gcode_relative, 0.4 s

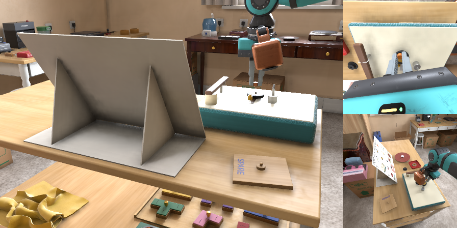R 652 -45 104, 0 0 -100, -99 -13 0, 13. Camera 604 861 341, 30 -88 -36, -95 -32 -2

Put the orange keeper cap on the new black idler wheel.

G91 G1 X-1.5 Y11.1 Z-6.7 A0.0 B0.0 C0.0 S0.0
